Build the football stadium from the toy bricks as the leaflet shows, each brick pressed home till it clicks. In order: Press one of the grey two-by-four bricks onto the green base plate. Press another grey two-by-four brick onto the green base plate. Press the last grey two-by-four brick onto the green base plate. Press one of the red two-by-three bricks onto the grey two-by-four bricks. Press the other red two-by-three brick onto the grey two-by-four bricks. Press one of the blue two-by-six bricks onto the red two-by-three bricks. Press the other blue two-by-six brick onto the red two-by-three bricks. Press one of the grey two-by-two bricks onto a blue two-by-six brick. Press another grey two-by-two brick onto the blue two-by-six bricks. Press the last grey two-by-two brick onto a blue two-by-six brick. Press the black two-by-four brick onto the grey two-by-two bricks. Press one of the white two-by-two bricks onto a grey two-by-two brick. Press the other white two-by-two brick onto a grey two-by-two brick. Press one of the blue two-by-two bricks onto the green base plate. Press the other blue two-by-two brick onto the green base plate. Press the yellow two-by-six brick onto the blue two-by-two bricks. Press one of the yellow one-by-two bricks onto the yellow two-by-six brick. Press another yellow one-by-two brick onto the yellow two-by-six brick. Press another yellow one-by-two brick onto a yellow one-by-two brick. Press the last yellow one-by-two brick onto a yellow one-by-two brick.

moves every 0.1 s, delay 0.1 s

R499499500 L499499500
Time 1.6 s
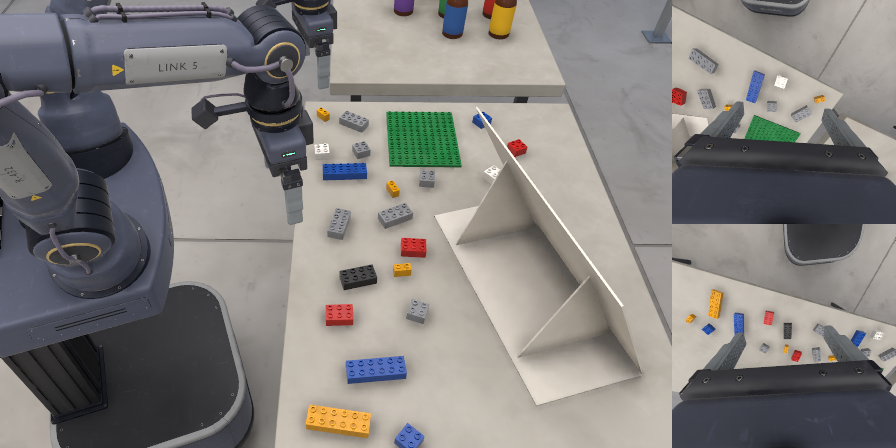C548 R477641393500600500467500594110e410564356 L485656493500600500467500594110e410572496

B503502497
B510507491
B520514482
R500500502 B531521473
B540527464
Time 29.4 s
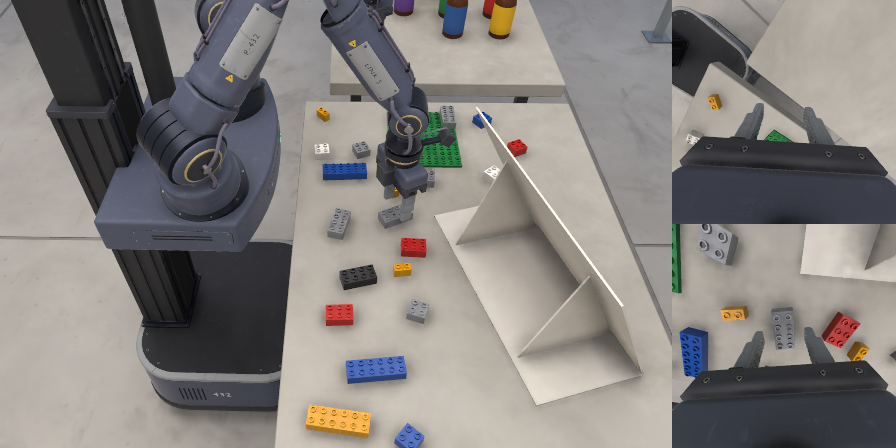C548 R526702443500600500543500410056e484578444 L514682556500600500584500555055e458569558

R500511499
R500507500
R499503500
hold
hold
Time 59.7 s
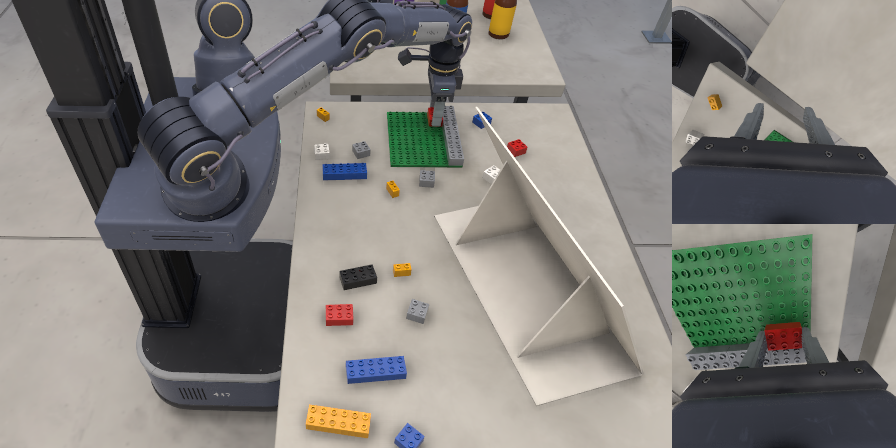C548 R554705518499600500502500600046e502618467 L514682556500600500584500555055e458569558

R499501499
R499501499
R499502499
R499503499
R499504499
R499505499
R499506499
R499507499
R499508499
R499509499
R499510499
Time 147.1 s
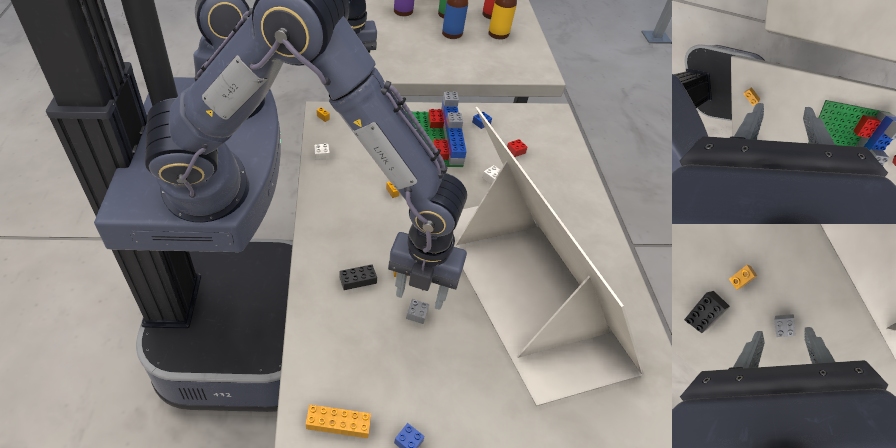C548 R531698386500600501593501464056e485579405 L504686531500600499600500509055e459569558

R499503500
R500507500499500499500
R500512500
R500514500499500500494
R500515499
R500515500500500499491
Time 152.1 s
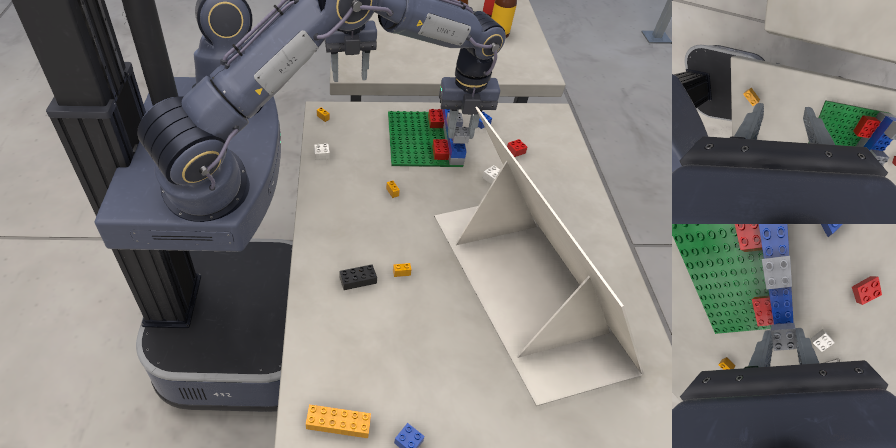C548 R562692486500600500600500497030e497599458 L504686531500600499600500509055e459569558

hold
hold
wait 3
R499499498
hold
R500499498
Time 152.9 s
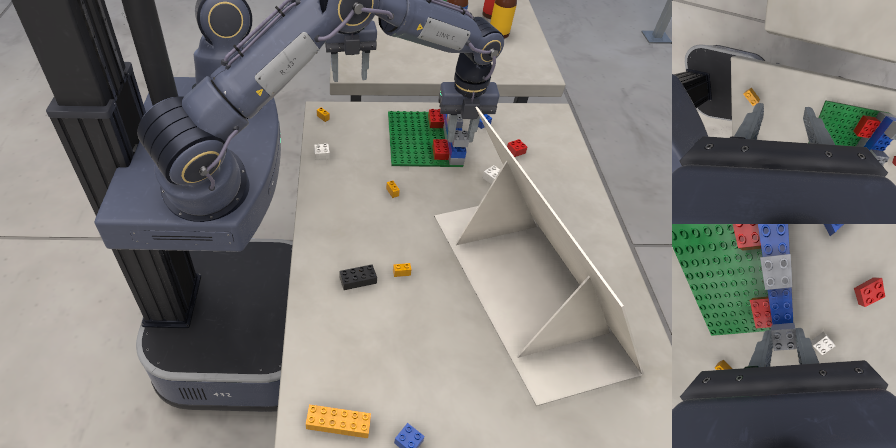C548 R562694486501600500600499498030e498600458 L504686531500600499600500509055e459569558

hold
R499499499
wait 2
R498500499500500501500
R498501499
R499502499
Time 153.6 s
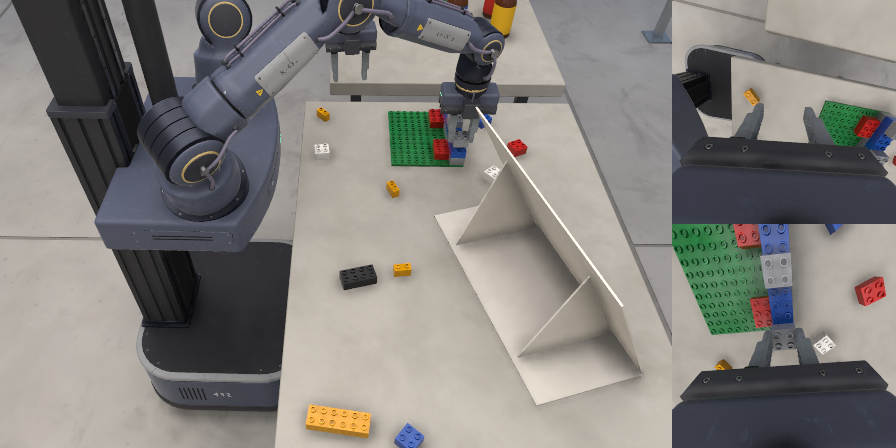C548 R562694485500600500600500498030e498600458 L504686531500600499600500509055e459569558

R499502499
R499502499
R499502499
R499502499
R499502499
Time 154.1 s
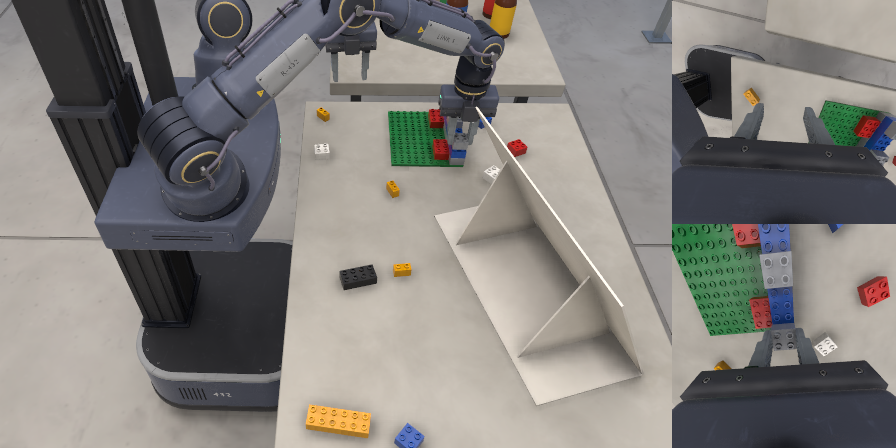C548 R562696485500600500600500498030e498601458 L504686531500600499600500509055e459569558

hold
R499501499
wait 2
R499501499
R499502499
R499503499
R499504499
hold
R499505499
R499506499
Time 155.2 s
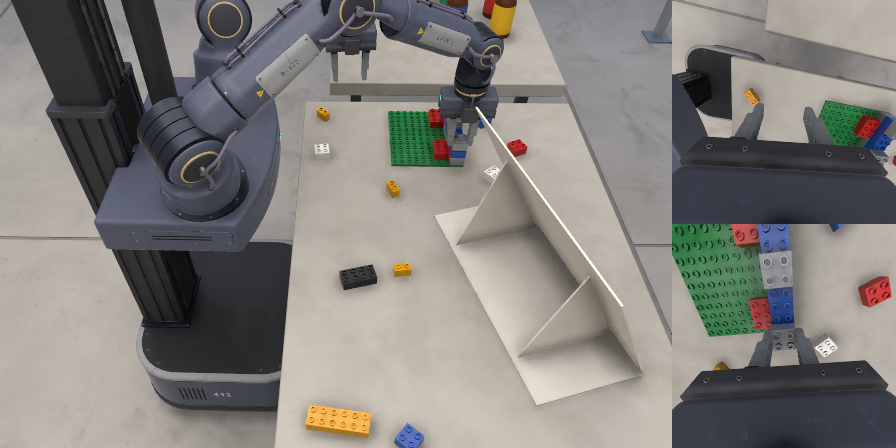C548 R562696485500600500600500498030e499601458 L504686531500600499600500509055e459569558

R499507499
R499506499
R499506499
R499507499
R499508499
R498509499
R498510499
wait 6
R499508499
R499506499
R499503499
R499501499501500500515
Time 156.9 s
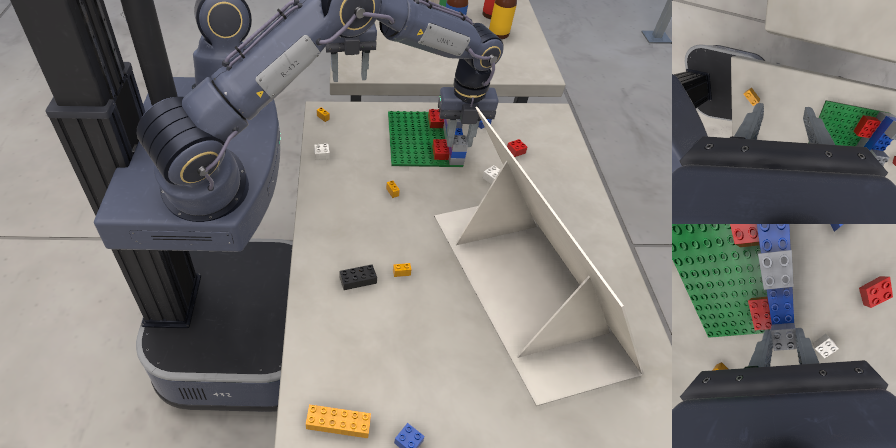C548 R562697485500600500600500498030e499602458 L504686531500600499600500509055e459569558

hold
hold
hold
hold
R499498499500500500500
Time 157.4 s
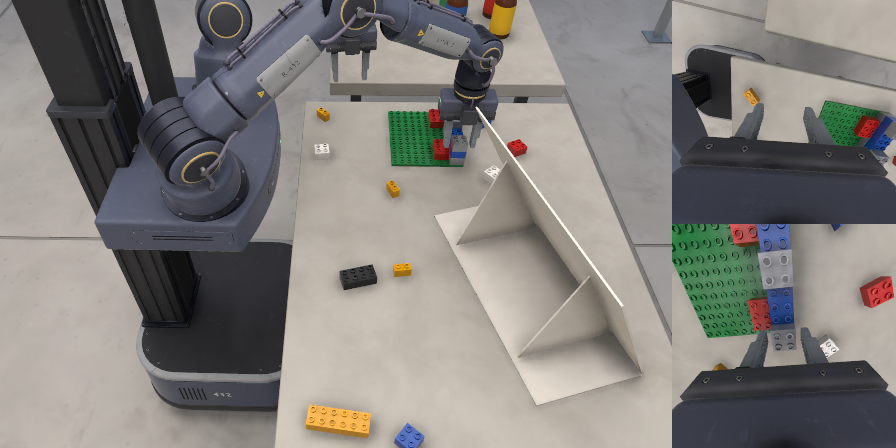C548 R562698485500600501600500498045e499601458 L504686531500600499600500509055e459569558

hold
hold
hold
R499489499
R497479498
R487475493500502500500
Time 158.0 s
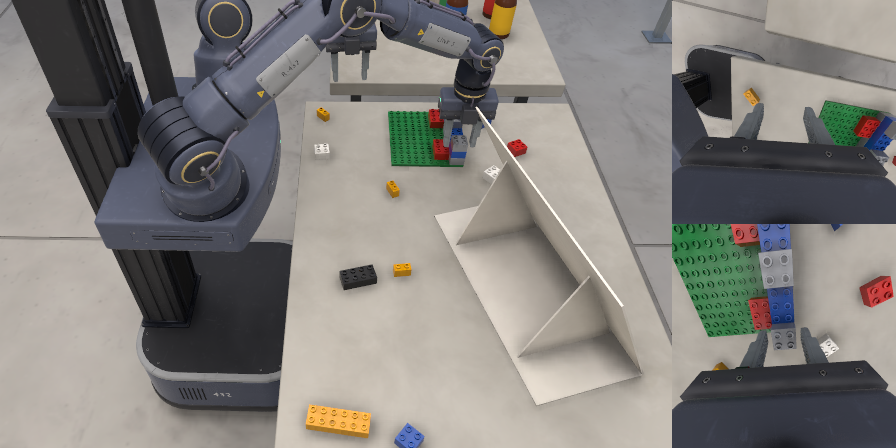C548 R562696485500600500600500498045e498601458 L504686531500600499600500509055e459569558

R476478485500504500505
R467486479500505500500
R462495476500505500504
R459499475499506500500
R458499474499506500500e478474484
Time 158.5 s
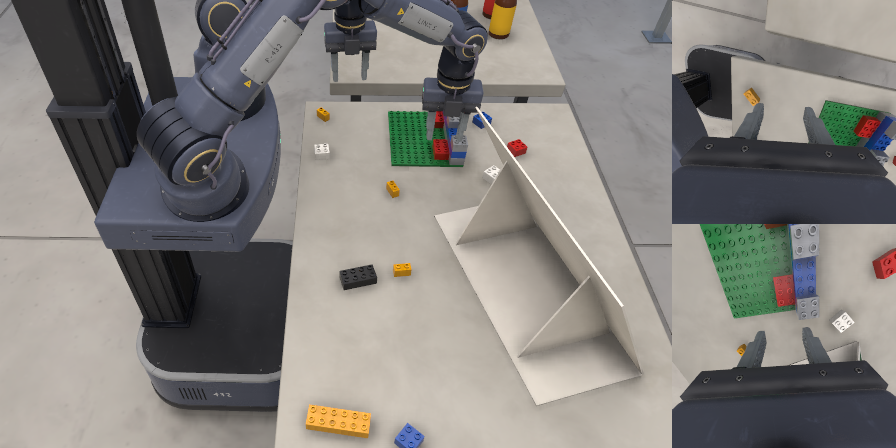C548 R550687478500600501600500492050e489586453 L504686531500600499600500509055e459569558

R460500474500506500500
R462500473500506501500
R466500471500508501503
R470501470500511500500
R475502468500515500500
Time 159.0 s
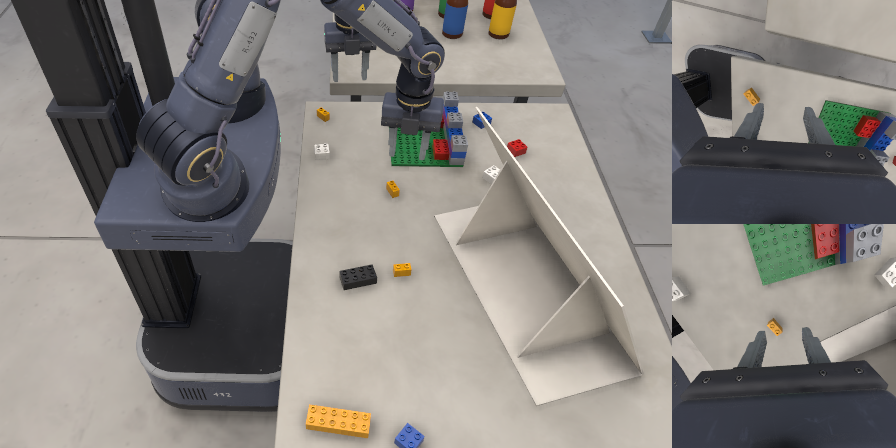C548 R530688464500600500598500480049e478574444 L504686531500600499600500509055e459569558

R480502468499517500503
R483502467499518501500
R485502466500519501500
R486503464500519500500
R487503465500518500500
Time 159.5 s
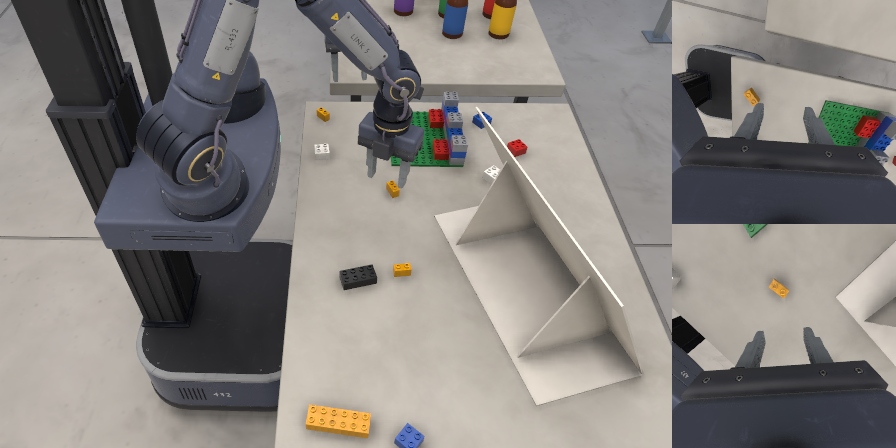C548 R520689447500600500587500451053e472569438 L504686531500600499600500509055e459569558

R486502465500519500500
R486502464500519500505
R487503466499518500500
R489504467499519500500
R488505466500519500500
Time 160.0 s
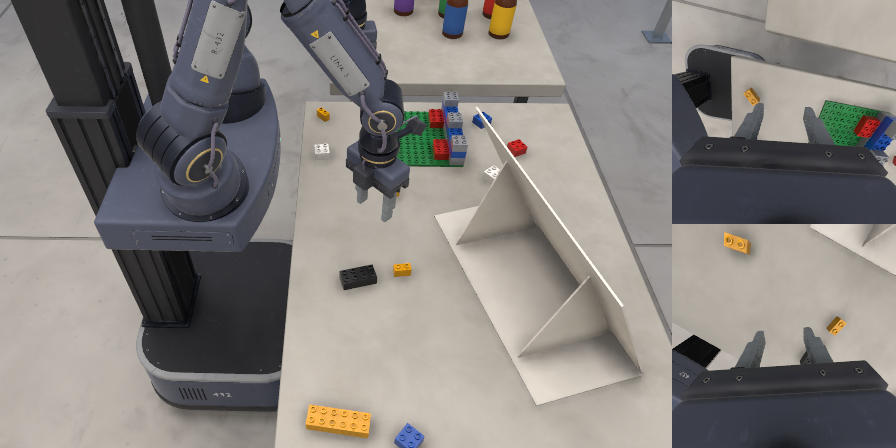C548 R513690429500600500566500425054e469567431 L504686531500600499600500509055e459569558

R488506464500519500497
R488507464500518500500
R490508467499518500500
R492507474499516500500
R494506480500514500500
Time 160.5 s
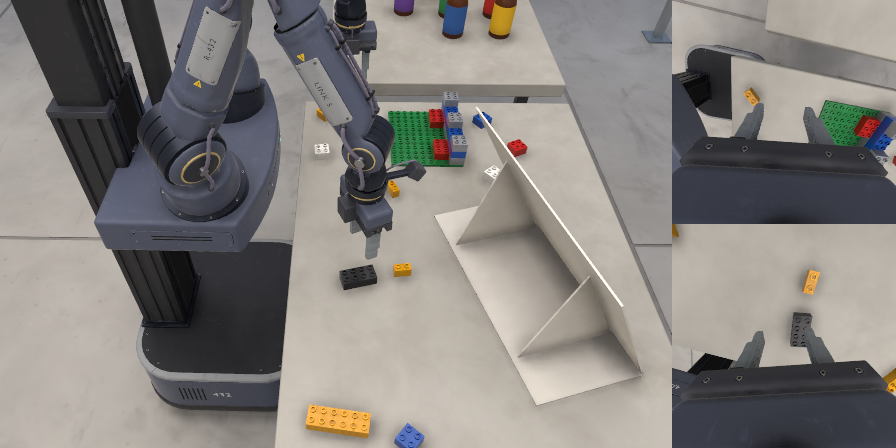C548 R507694411500600500537500407055e471568424 L504686531500600499600500509055e459569558

R495507485500508500500
R496508489
R497505494
hold
R499500500
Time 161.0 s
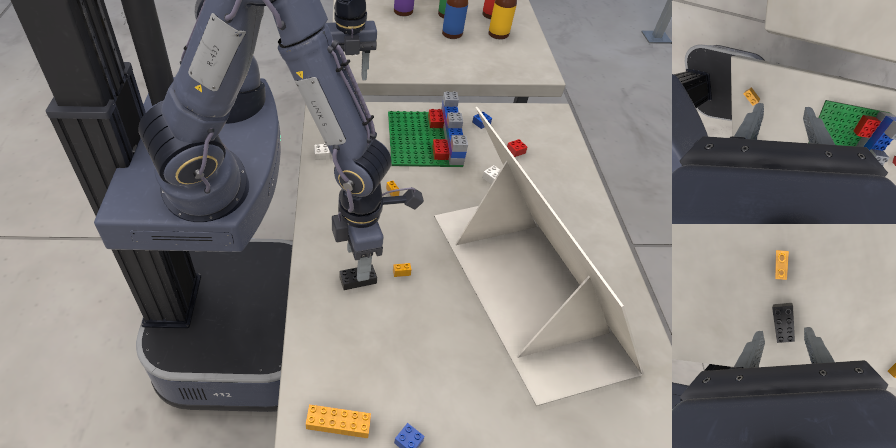C548 R505698404499600500524500403055e474569421 L504686531500600499600500509055e459569558

hold
hold
R500503500
R500507500
R501512500
R501515500500500499495
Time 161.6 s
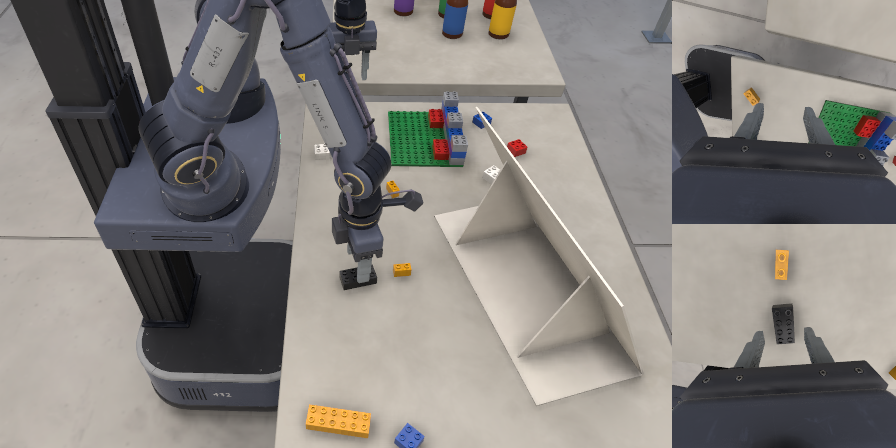C548 R505699404499600500525500403055e476570420 L504686531500600499600500509055e459569558

R500516500
R500515500500500499492
R500512500
R500507500
R499503500
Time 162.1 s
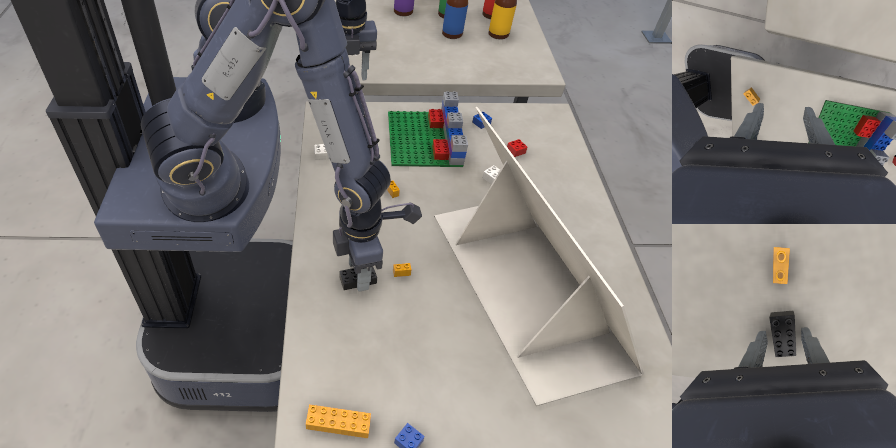C548 R506707404500600500524500403047e483575418 L504686531500600499600500509055e459569558

hold
hold
R499499499500500500460
R499499499500500500460
R500499500500500500460
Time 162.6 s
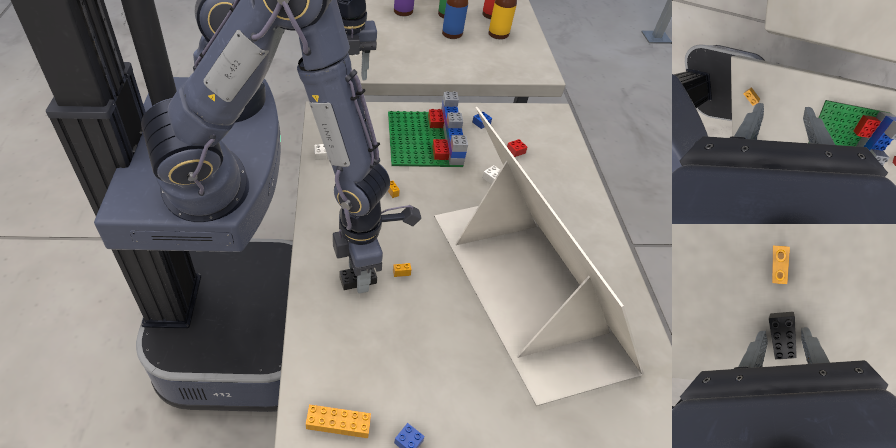C548 R506708404500600500525500403047e484576418 L504686531500600499600500509055e459569558

R500500500500501500460
R499500500
R499500500500500500500
hold
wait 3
R499490500500497500500
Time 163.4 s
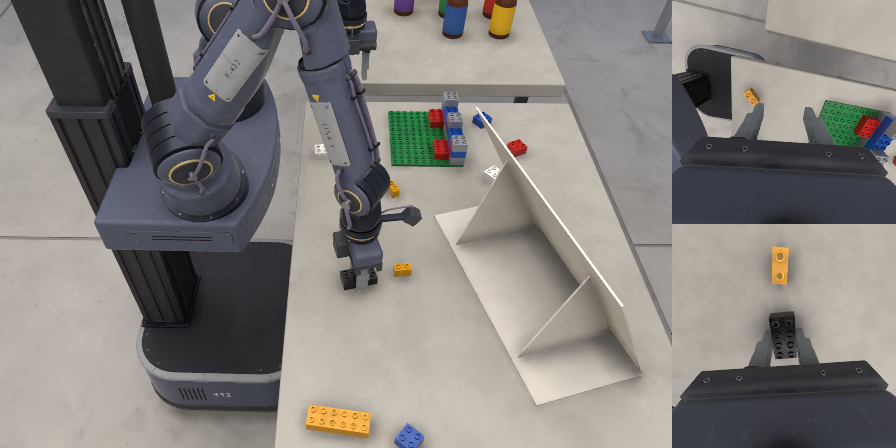C548 R506708404500600500524500403030e484576418 L504686531500600499600500509055e459569558

R499479500500493500500
R500466502500489500500e469480503
R501461505500486500500
R504467516500485500500
R508479529500486501500
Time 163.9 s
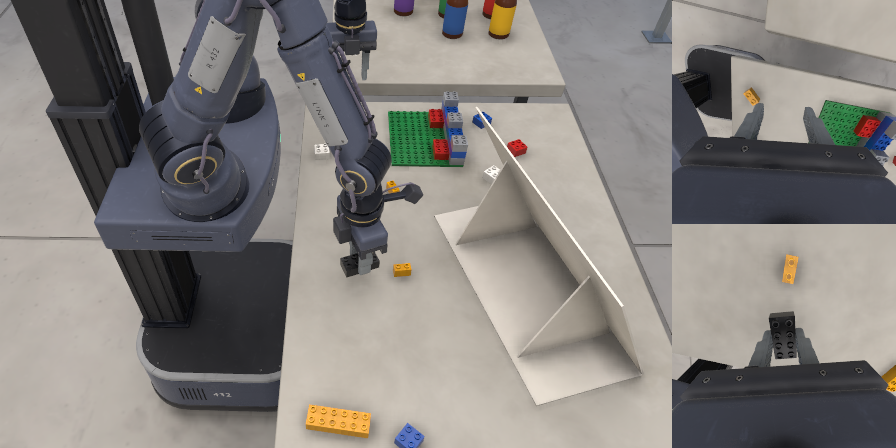C548 R506698405501600500535500406030e472568419 L504686531500600499600500509055e459569558

R511489538499487500500
R511494542500487500500
R511497542500488500500
R512498544500488500500
R512498544500488500500
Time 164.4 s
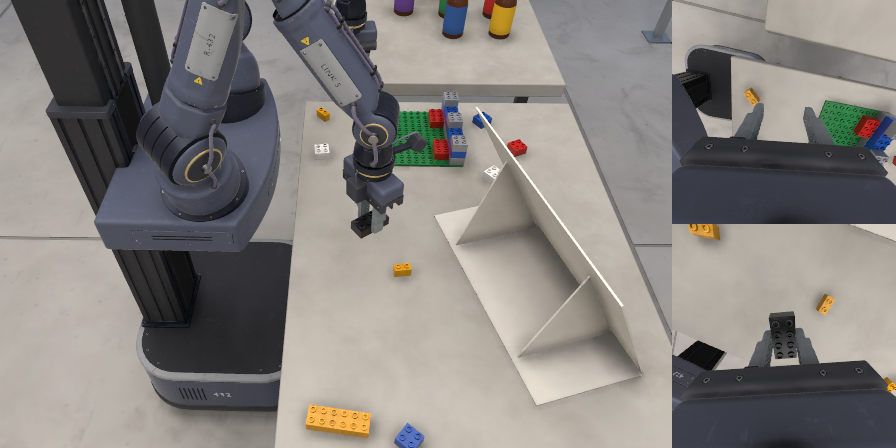C548 R512689423500600499559499419030e468566429 L504686531500600499600500509055e459569558

R513497543501488500500
R514496541501488500500
R516496541501487500500
R518495541501487500500
R519494540500488499500
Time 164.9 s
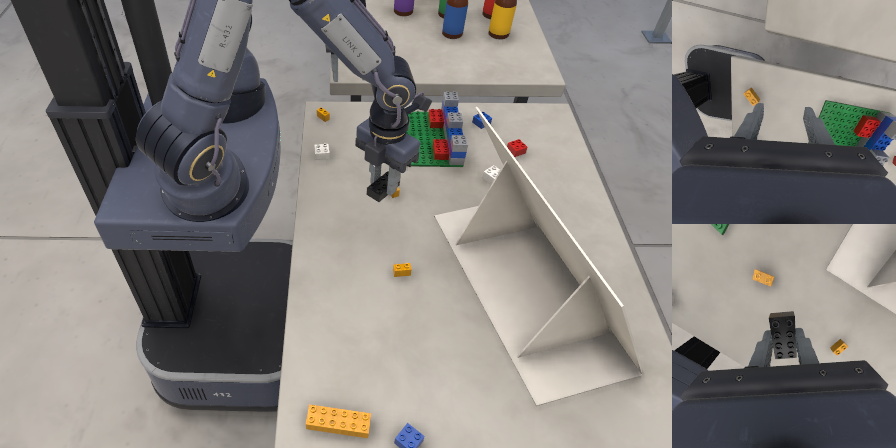C548 R519688446500600499575500434030e470569440 L504686531500600499600500509055e459569558

R519494539500488499500
R521493539500488500500
R522493538501488500500
R523494537501488500500
R524495535500488500500
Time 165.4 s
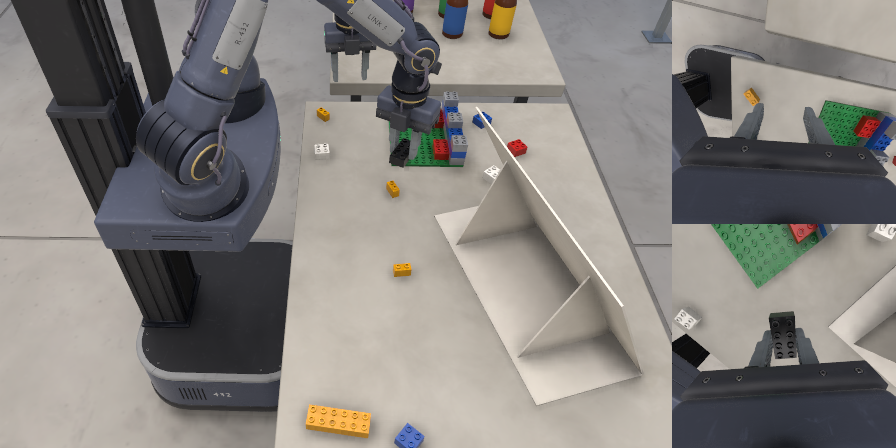C548 R531685467500600499588500453030e475574450 L504686531500600499600500509055e459569558

R525495535500488500500
R527496536501488499500
R527497534501488499500
R528499533500488500500
R529500532500488500500
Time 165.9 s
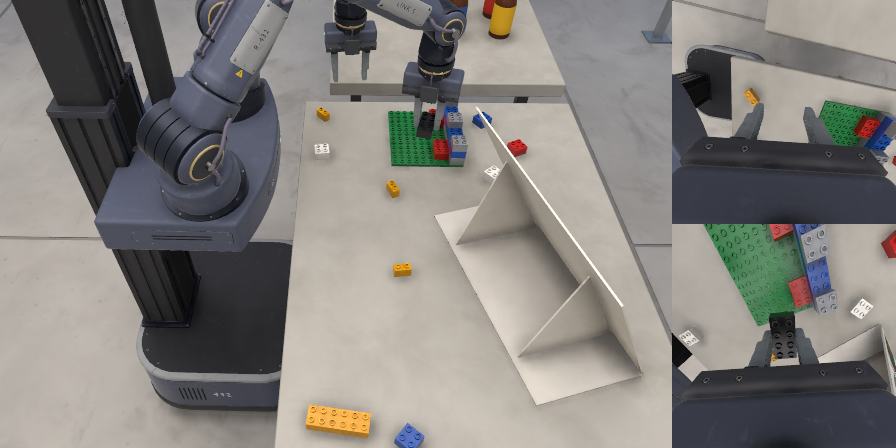C548 R545683486500600500596500473030e483584458 L504686531501600499600500509055e459569558

R530500532501488500500
R530500532501488499500
R526504527501490499500
R520508522501492499500
R512511512
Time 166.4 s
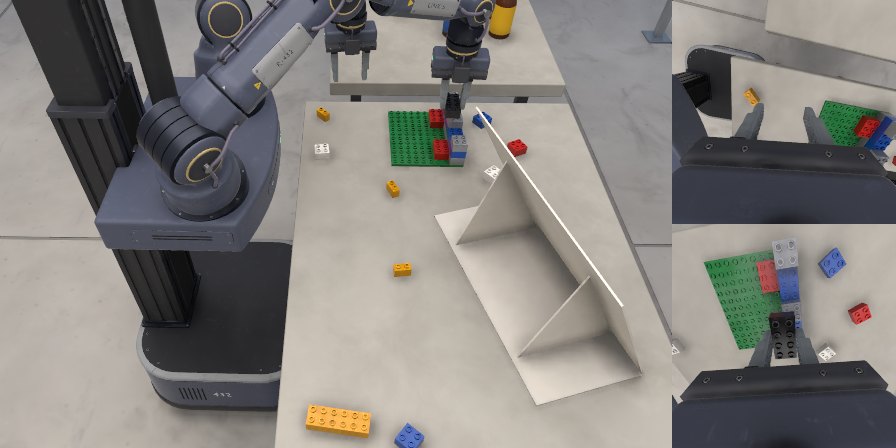C548 R560684502500600499600500494030e494602466 L504686531501600499600500509055e459569558

R504512504
R500508500
hold
hold
hold
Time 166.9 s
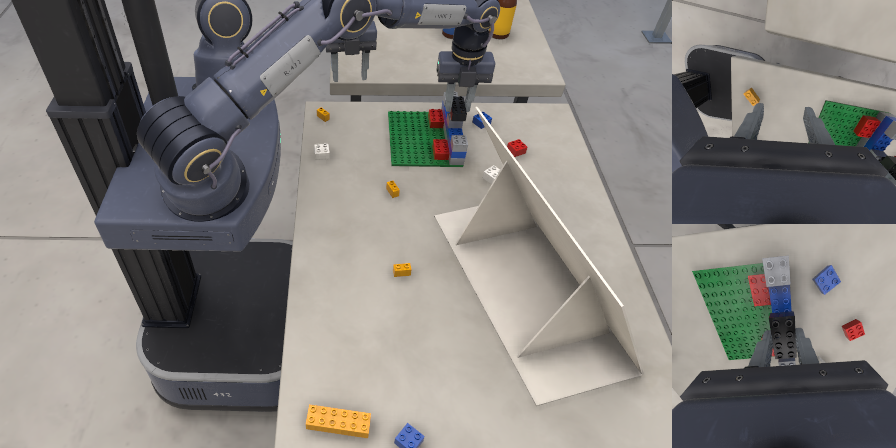C548 R563689505500600500600500497030e497609468 L504686531500600499600500509055e459569558

R499500499500499500500
R498501498501499500500
R498502498
R499501499
R499502499
R499502499
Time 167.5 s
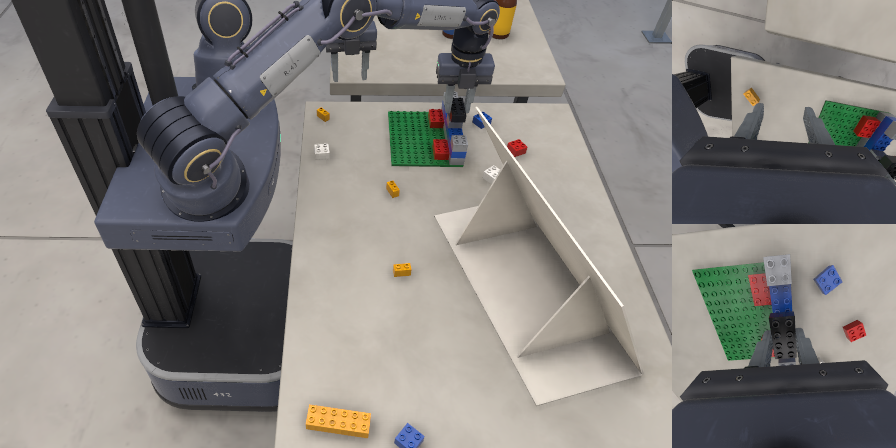C548 R563690505500600501600500498030e497608467 L504686531500600499600500509055e459569558

R499502499
R499501499
R499501499
R499502499
hold
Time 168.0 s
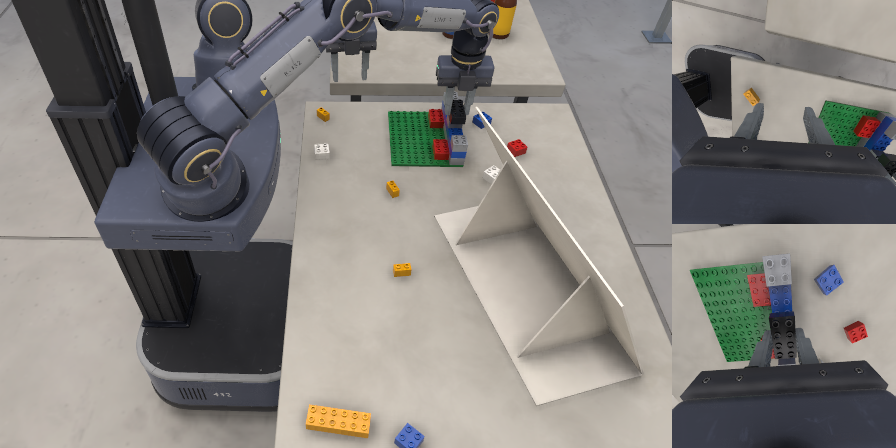C548 R563691505500600501600500498030e498609467 L504686531500600499600500509055e459569558

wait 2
R499501499
R499502499
R499503499
R499504499
R499505499
R500506499
hold
R499505499
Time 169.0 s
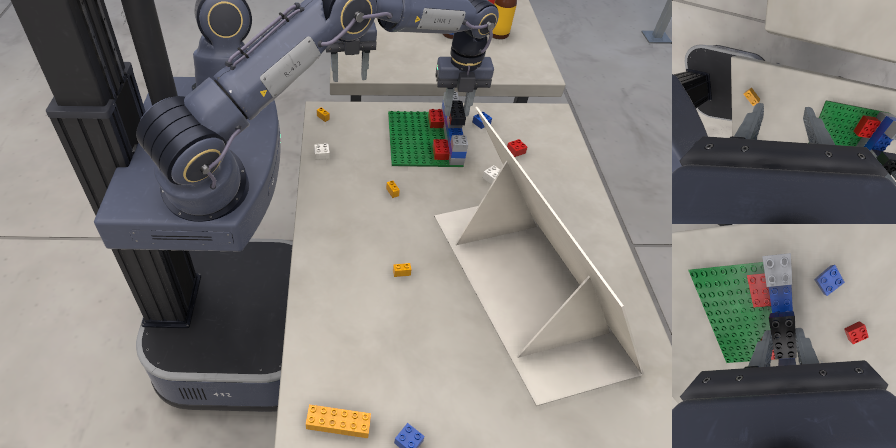C548 R563692505500600501600500498030e498609468 L504686531500600499600500509055e459569558

R499505499
R499506499
R499507499
R499508499
R499509499
R499510499
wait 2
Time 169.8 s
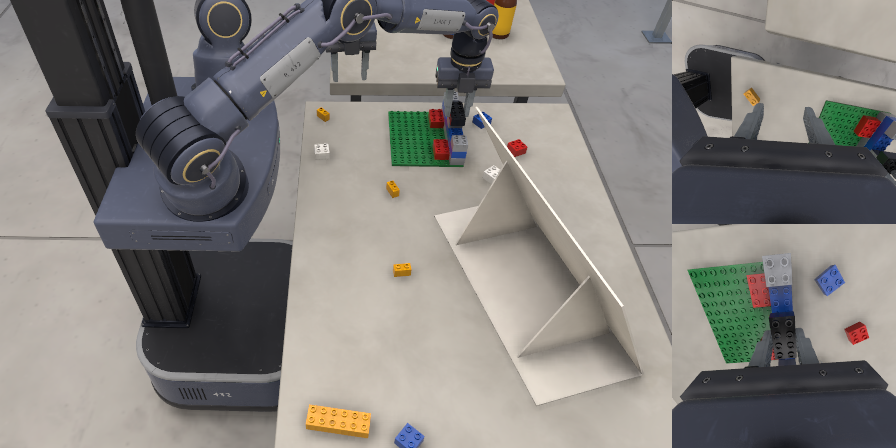C548 R563692505501600501600499498030e498610468 L504686531501600499600500509055e459569558

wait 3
R499508499
R499505499
R499503499
R499501499500500500515
R499500499
hold
hold
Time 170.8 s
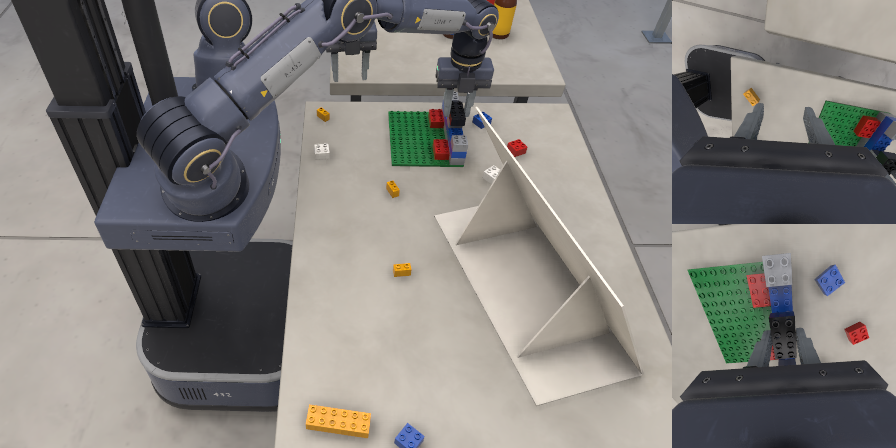C548 R563692505500600501600500498040e498610468 L504686531500600499600500509055e459569558

hold
hold
R499489499
R498479498
R490474490500499500500
R480478481500497500505
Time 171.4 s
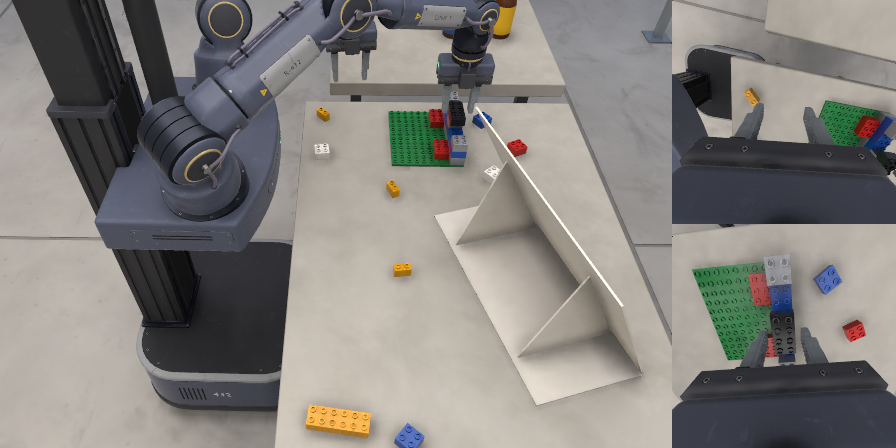C548 R563688505500600501600500498045e497607467 L504686531500600499600500509055e459569558

R473486473500496500500
R468495468500496500503
R467501467500496501500
R466501467499495501500
R466500466499495500500
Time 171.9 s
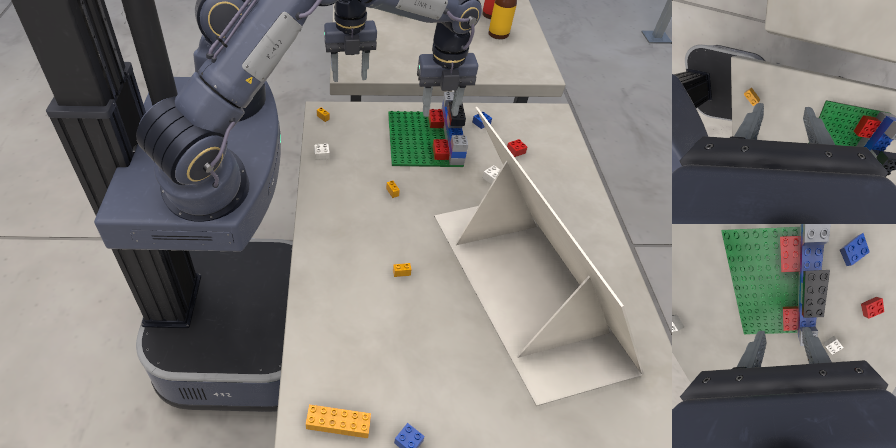C548 R549683492500600501600500504050e487588459 L504686531500600499600500509055e459569558

R467500466500496500503
R469501465500496500500e486479474
R471501462499495501504
R476501459499494501500
R482502457500493500500
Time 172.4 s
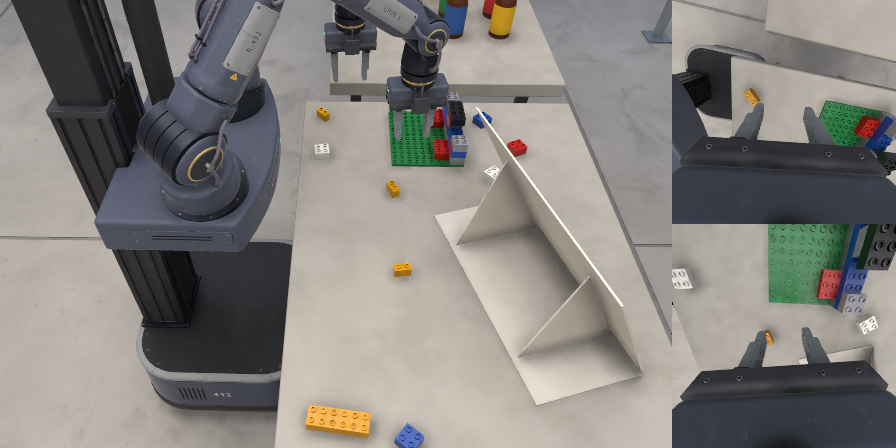C548 R533683474500600500599500513049e478575446 L504686531500600499600500509055e459569558

R487503456500493500500
R491503454500492500500
R494502454500492500500
R496502453500493500500
R496502454499493500504
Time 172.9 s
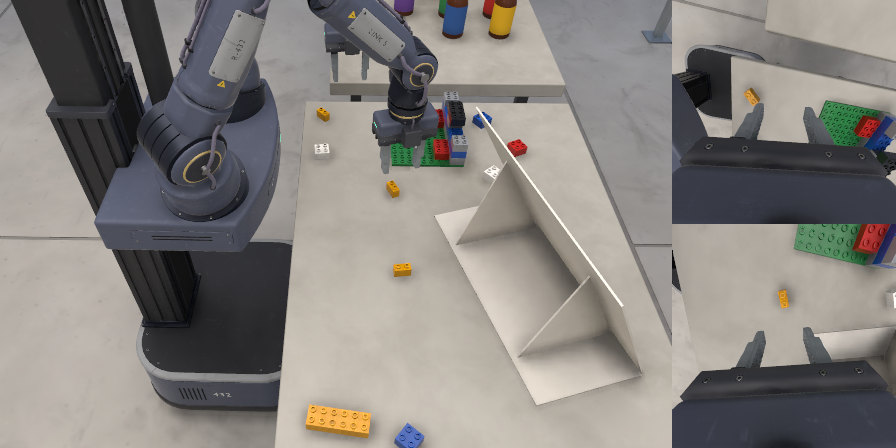C548 R527685453500600501597500525052e475570431 L504686531500600499600500509055e459569558

R496502454499493500500
R496502454500492500500
R496502454500492500500
R496503453500492500500
R496503454500493500500
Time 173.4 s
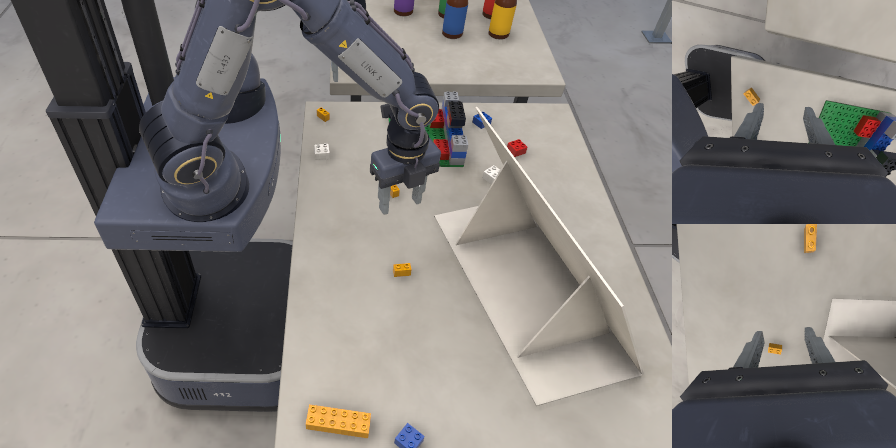C548 R525686429500600501592500538056e473569417 L504686531500600499600500509055e459569558

R495503453499493500500
R496502455499492500500
R497503454500492500500
R498504454500493500500
R498504453500494500500
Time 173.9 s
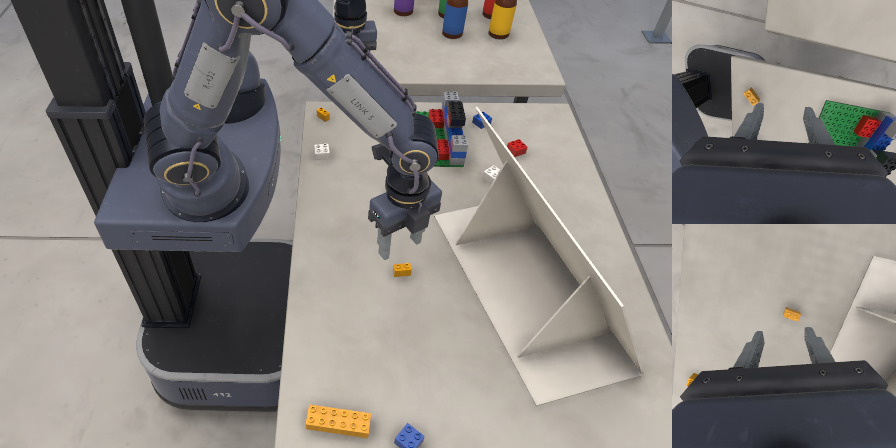C548 R523688403500600501585500552056e472570405 L504686531500600499600500509055e459569558

R498504454499494500500
R499504453499494500500
R499504453500495500500
R500504454500495500500
R499504454500495500500
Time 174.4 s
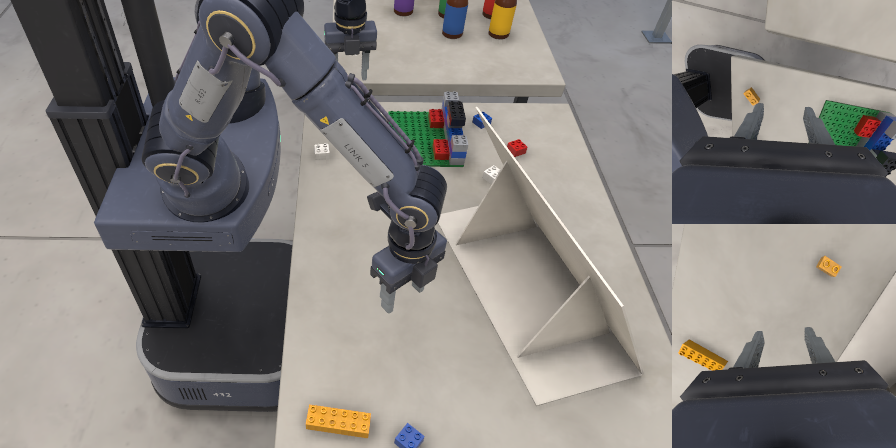C548 R523690378500600501579500561056e472574395 L504686531500600499600500509055e459569558

R500504454499495500500
R500504455499495499500
R500505454500494499500
R500505455500495500500
R500505454500495500500
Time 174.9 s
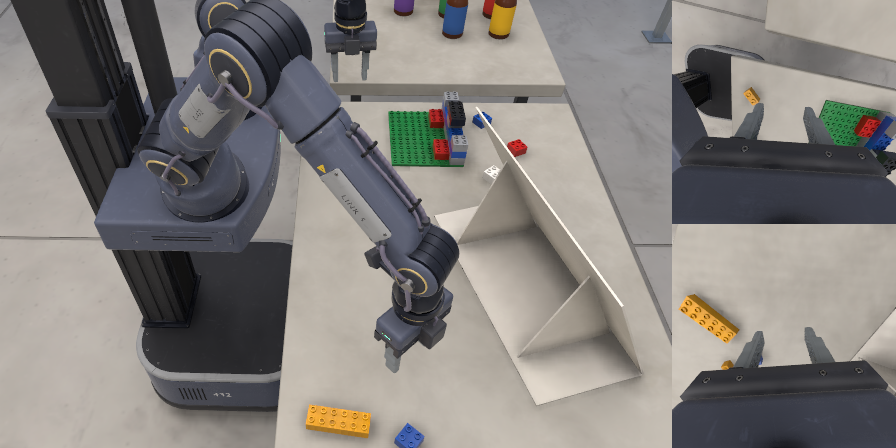C548 R523693354500600500573500568056e475581385 L504686531500600499600500509055e459569558

R500504455499494500500
R500504459499495500500
R501505465500496500500
R500507476500497499500
R500508487
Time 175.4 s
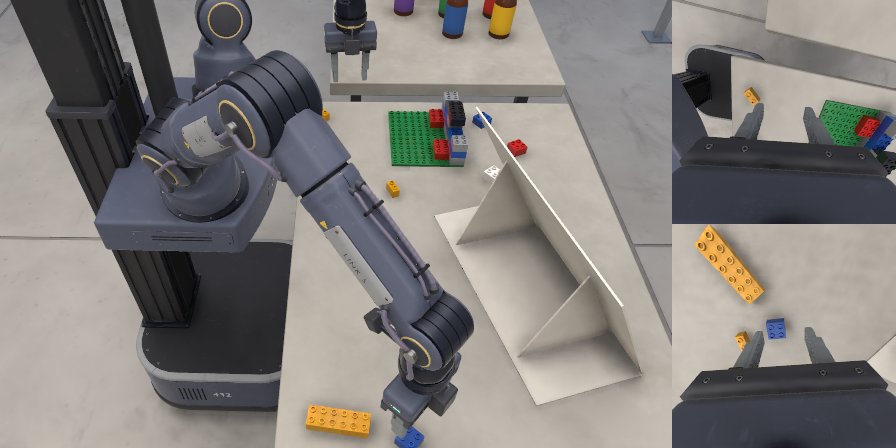C548 R523696332499600501566500575056e478591375 L504686531500600499600500509055e459569558

R500505496
hold
hold
hold
hold
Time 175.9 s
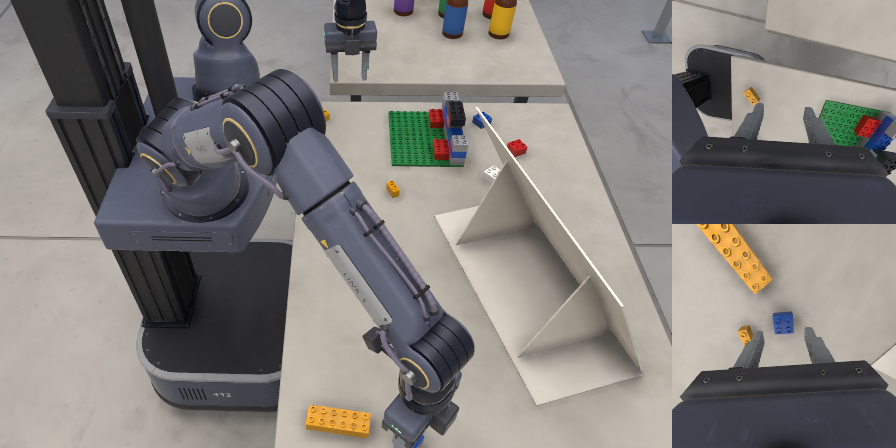C548 R523698328500600500565500576056e478593372 L504686531500600500600500509055e459569558

hold
hold
R499499502
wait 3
L495502491
L491504480
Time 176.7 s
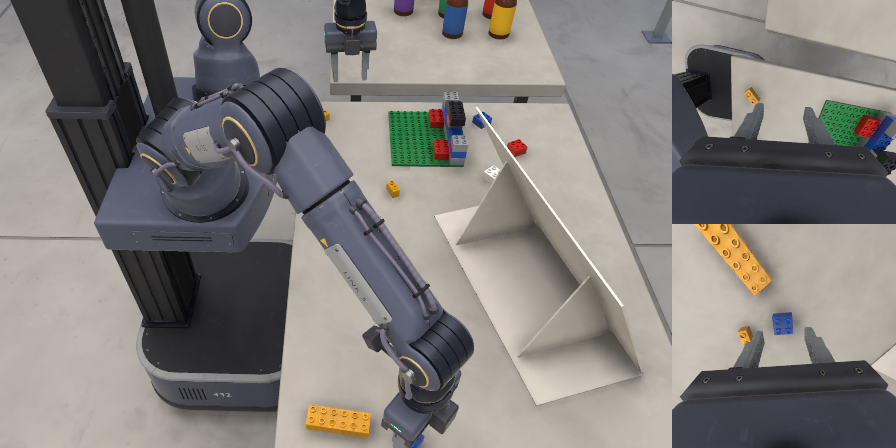C548 R523698329500600500565500576056e478593373 L504686531501600500600500509055e459569558

L486506469
L484508461500499500500
L482509458
L482509458
L482509457e529506478
